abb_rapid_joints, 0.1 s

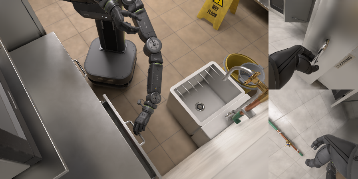R joints 132 -8 -90 71 -107 35 -39, 450 320 499, 0 97 -25, 100 0 0, 40, tips 13 13 104, 20 66 105, 5 66 105, -9 34 55, -18 33 50. L joints 66 39 -75 35 12 22 49, 770 381 41, 74 -4 -67, -61 39 -69, 10, tips 13 -28 104, 20 -48 106, 5 -52 106, -8 -34 55, -18 -33 50. Torso joints 518. Camera 1042 416 1141, -42 -8 -90, -18 98 0
T_ROB_R: MoveAbsJ [132.3,-8.4,-89.7,71.4,-106.9,35.4,-39.2], vmax, fine, tool0;
T_ROB_R: g_MoveTo 39.9;
T_ROB_R: Set_thumb [12.7,13.3,104.3];
T_ROB_R: Set_index [19.7,65.9,105.1];
T_ROB_R: Set_middle [5.2,65.8,105.2];
T_ROB_R: Set_ring [-8.6,34.1,55.2];
T_ROB_R: Set_little [-18.2,32.9,49.7];
T_ROB_L: MoveAbsJ [66.0,39.3,-75.4,35.2,11.7,22.1,48.7], vmax, fine, tool0;
T_ROB_L: g_MoveTo 9.9;
T_ROB_L: Set_thumb [13.1,-27.7,104.4];
T_ROB_L: Set_index [19.8,-48.0,105.5];
T_ROB_L: Set_middle [5.2,-52.4,105.9];
T_ROB_L: Set_ring [-8.4,-33.9,55.0];
T_ROB_L: Set_little [-18.0,-33.1,50.1];
Set_torso [517.9];

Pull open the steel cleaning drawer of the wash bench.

T_ROB_R: Set_thumb [12.8,13.3,104.1];
T_ROB_R: Set_middle [5.2,65.4,105.9];
T_ROB_R: Set_ring [-8.6,34.2,55.1];
T_ROB_R: Set_little [-18.0,32.9,49.6];
T_ROB_L: MoveAbsJ [66.0,39.3,-75.3,35.3,11.7,22.1,48.7], vmax, fine, tool0;
T_ROB_L: g_MoveTo 1.5;
T_ROB_L: Set_thumb [13.1,-35.3,102.4];
T_ROB_L: Set_index [18.8,-43.8,104.5];
T_ROB_L: Set_middle [5.2,-46.4,103.9];
T_ROB_L: Set_ring [-8.5,-33.9,54.9];
T_ROB_L: Set_little [-18.0,-33.1,49.1];
